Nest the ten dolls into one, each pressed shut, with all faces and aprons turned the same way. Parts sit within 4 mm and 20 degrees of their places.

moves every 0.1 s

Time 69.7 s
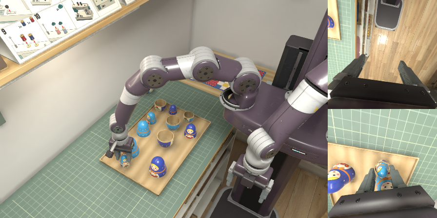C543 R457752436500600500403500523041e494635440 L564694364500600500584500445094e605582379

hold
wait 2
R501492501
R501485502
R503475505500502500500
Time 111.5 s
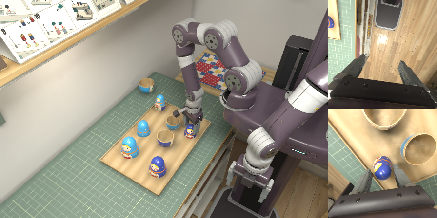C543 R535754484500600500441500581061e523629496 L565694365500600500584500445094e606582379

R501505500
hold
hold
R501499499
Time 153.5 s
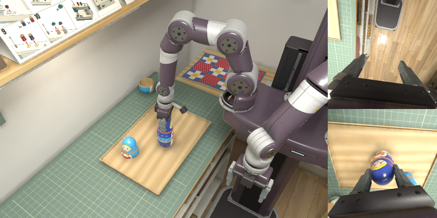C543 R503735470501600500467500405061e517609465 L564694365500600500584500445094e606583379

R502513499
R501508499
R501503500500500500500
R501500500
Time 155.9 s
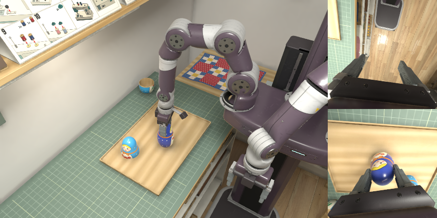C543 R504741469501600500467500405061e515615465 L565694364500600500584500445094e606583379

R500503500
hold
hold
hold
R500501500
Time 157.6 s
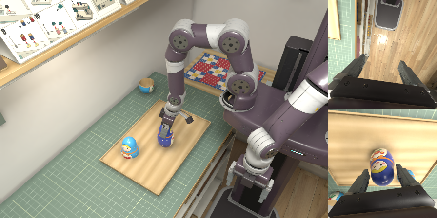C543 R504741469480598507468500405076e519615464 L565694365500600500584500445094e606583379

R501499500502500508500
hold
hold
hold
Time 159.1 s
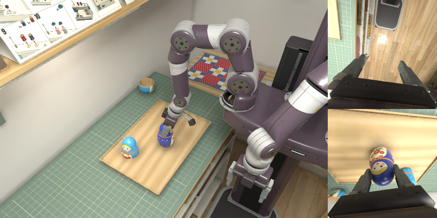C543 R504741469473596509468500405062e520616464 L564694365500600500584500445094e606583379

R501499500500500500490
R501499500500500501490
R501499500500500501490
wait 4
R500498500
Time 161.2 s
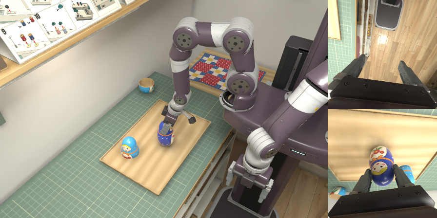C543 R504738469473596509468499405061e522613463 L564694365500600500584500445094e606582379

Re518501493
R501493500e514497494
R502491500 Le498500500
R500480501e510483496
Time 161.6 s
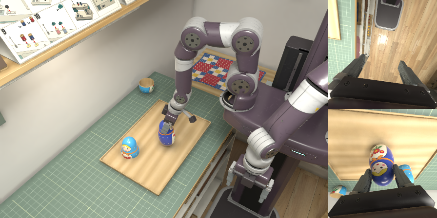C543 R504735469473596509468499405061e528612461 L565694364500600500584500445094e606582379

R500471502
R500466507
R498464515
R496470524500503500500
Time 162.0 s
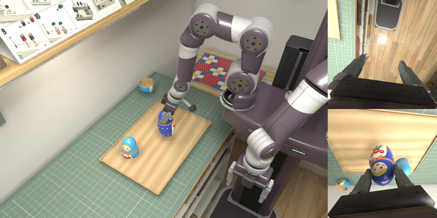C543 R503723472472596509468499405061e535600461 L565694364500600500584500445094e605582379

R493478533501508500500
R491486537501512500500
R490490537500516500500e508502508
R491492537500517500500e511508505 Le501501500
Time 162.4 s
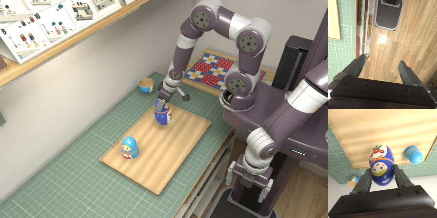C543 R499717488475596514451499413061e537597466 L564694365500600500584500445094e605582379

R492491541501515500500
R491492540501511501500
R491496542501509501500e492505521
R490496542501508501500 Le500500500
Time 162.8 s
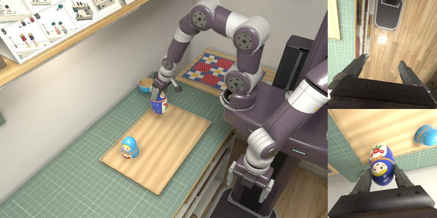C543 R494714504477596518438499422061e537600471 L565694365500600500584500445094e605582379

R491496542501507500500
R492496541501507500500
R492494540501507501500e491505522
R492497540501506501500 Le499500500
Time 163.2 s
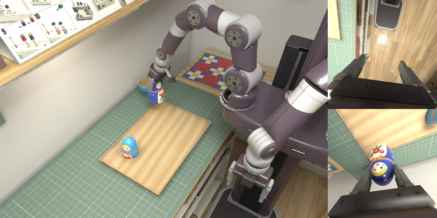C543 R490713521479596520430500428061e534603480 L565694365500600500584500445094e605582379

R491498542501505501500
R490500541501505500500
R488497541501505500500
R489499539501504501500
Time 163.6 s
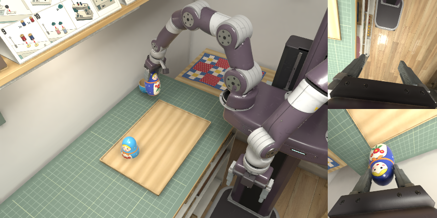C543 R485714538481596522425500433061e531609488 L564694365500600500584500445094e605582379

R490499538
R491499538501497501500
R491500537501490500500
R491501537501484501500
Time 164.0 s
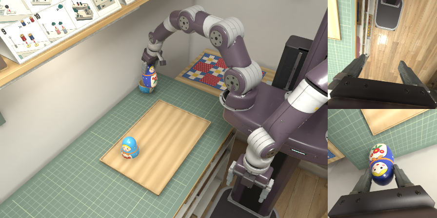C543 R481714554479596520431500427061e529617497 L565694365500600500584500445094e605582379

R492502535501482501500
R492504535501484501500
R493509535501488501500
R495515528501493501500
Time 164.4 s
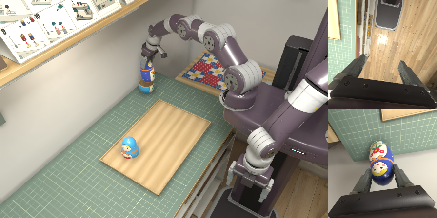C543 R478717569474596515448499415061e528631507 L565694365500600500584500445094e605582379

R497519515
R499518505
R500513500
R501506499
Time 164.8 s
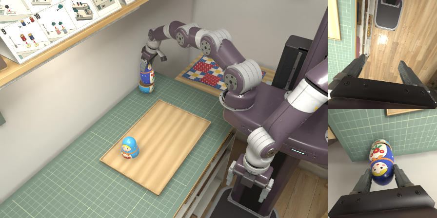C543 R477725571474595515449500414061e528641510 L565694365500600500584500445094e605582379

hold
R501499499
hold
hold
hold
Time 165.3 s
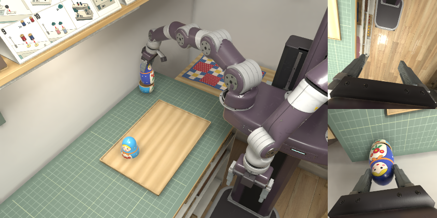C543 R477725571474595515449500414061e528641510 L565694365500600500584500445094e605582379

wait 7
R501498498
R501498497
hold
hold
hold
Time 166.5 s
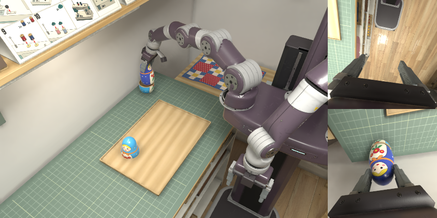C543 R477725571474595515449500414061e528641510 L565694365500600500584500445094e605582379

R501499499501500502500
R501500499502500504500
R501501499503499505500
R501502499504499507500
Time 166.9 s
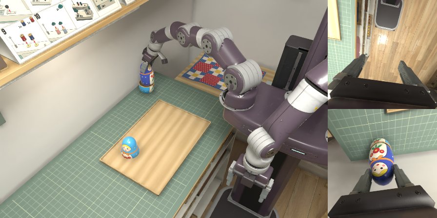C543 R477726571468593518449500414060e529640510 L565694365500600500584500445094e605582379

R501503498505500507500
R501503498504500506500
R501502498502500504500
R502501499501500502500
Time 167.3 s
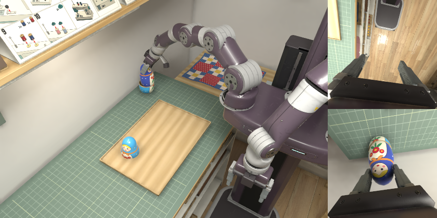C543 R477728571461590522449500414060e531639508 L565694365500600500584500445094e605582379

R502500500501500501500
R501500499
hold
hold
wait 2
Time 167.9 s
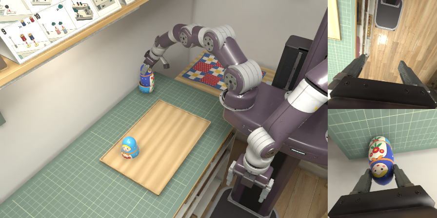C543 R477729571461589523449500414060e531640508 L565694365500600500584500445094e605582379

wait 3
R500498500501500501500
R499498501501500502500
R499500501502500504500
R499502500503500504500
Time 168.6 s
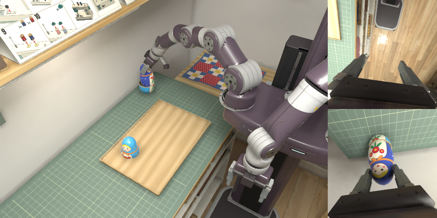C543 R476729571459588524449500414060e532641508 L565694365500600500584500445094e605582379

R500505500503500504500
R501508499502500504500
R501511499502500504490
R501510499502500504490
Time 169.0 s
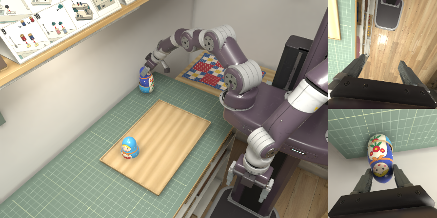C543 R476733572454585527449500414058e533645507 L565694365500600500584500445094e605582379

R502510498502500503490
R503509497502500502500
R502506498501500502500
R501502499501500502500
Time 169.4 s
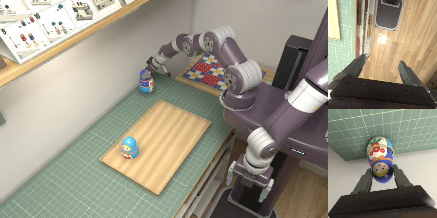C543 R477737571451582529449500414058e535650506 L565694365500600500584500445094e605582379

hold
hold
hold
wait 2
R501499499500500500520
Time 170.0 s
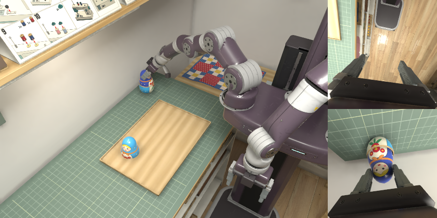C543 R477738571450582529449500414058e535650506 L565694365500600500584500445094e605582379

hold
hold
hold
hold
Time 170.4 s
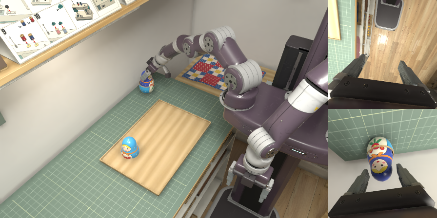C543 R477738571450582529449500414078e535650506 L565694365500600500584500445094e605582379

hold
hold
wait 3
R503494497499500498500
R505488494497500495500
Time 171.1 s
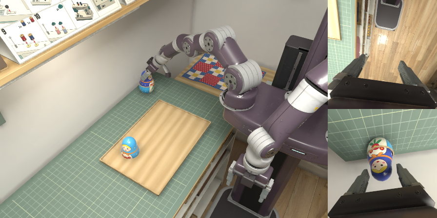C543 R477737571452583528449500414078e535649506 L565694365500600500584500445094e605582379

R508479485495500491500
R511475474493501488500
R509477466492505488500
R505484462492509488500
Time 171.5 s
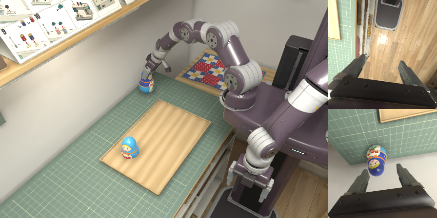C543 R481728560466592522445500416078e532633505 L565694365500600500584500445094e605582379

R500489463493513490500
R498493467494516492500
R497495468495517494500
R496495467496517496505
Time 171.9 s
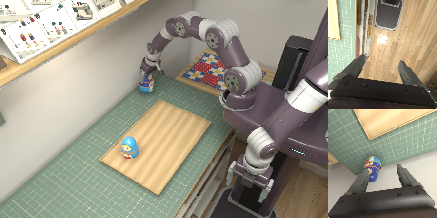C543 R479725546480596521428500431081e525623498 L564694365500600500584500445094e605582379

R496497465497518498500
R496498465498518499500
R496498466499518499500
R495498466499518499500
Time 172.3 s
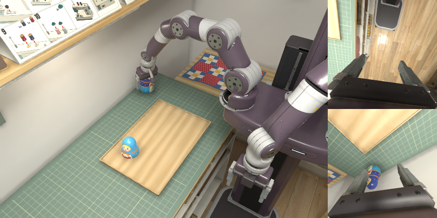C543 R477725532488597523412500452083e521619490 L565694365500600500584500445094e605582379

R495499465499519500500
R496499466500519500500
R496499466500519500500
R495499466500518500500
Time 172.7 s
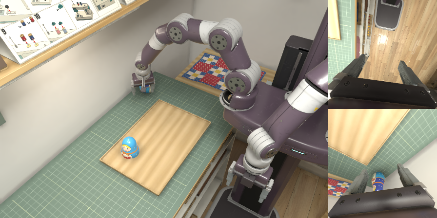C543 R475725518494597525403500477083e518617480 L564694365500600500584500445094e605582379

R495499466499518500500
R495500467499519500500
R494500468500519500500
R494500467500518500500
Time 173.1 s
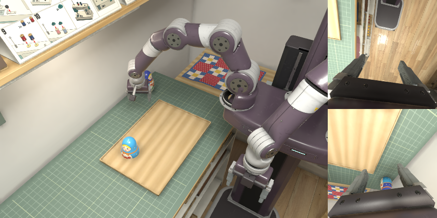C543 R472725504502596526400500505083e515618471 L564694365500600500584500445094e605582379

R495501466499518500500
R495501466499518501500
R494501466500518501500
R494502467500518500500
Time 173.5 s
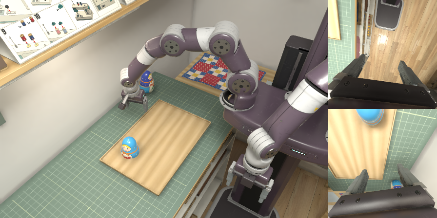C543 R470725492507597525404500527083e511619464 L564694365500600500584500445094e605582379

R493503467499519500500
R493503467499518500500
R493503468500518500500
R494503468500518500500
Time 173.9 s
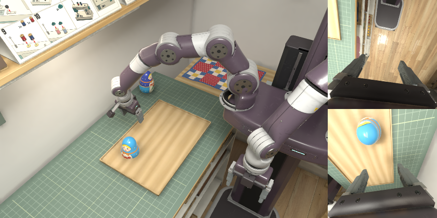C543 R466727476515596522417500555083e507623457 L564694364500600500584500445094e605582379

R495505468499518500500e486506487
R494506468499517501500 Le500501500
R493511467500514501500e485509485
R495516467500511500500 Le503503502
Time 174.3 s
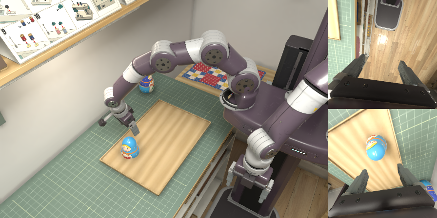C543 R463731462519596519432500573083e502627450 L564694364500600500584500445094e605582379

R494518475499506501500e487515488
R499524485 Le502504501
R499517494
R501512499
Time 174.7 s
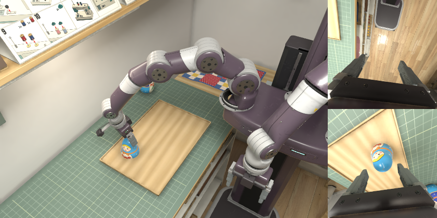C543 R461740456520597517434500575083e498634446 L564694364500600500584500445094e605582379

R499503500500500501500
hold
hold
hold
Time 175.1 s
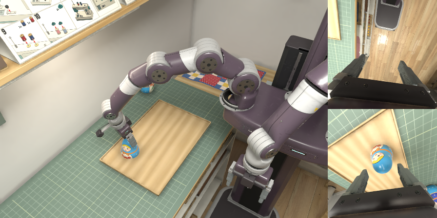C543 R461741456519597517434500575083e498635446 L564694364500600500584500445094e605582379

hold
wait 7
R502499501
R502499502
hold
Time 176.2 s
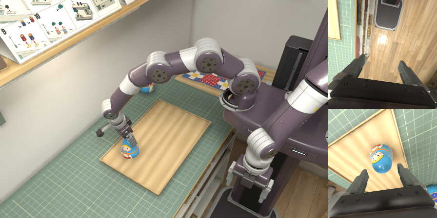C543 R461741456519597517434500575083e498635446 L564694364500600500584500445094e605582379

hold
hold
R501502501
R502507501
R502511501
